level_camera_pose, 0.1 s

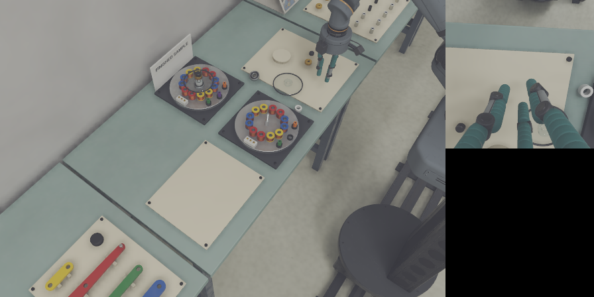R 349 1104 1036, 1 100 0, 14 0 -99, 30. Base. Camera 2035, -2 84 55, 100 2 0
R587776509501600500514500401030 B500500500

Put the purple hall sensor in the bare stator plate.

R591776520501600500513500401031
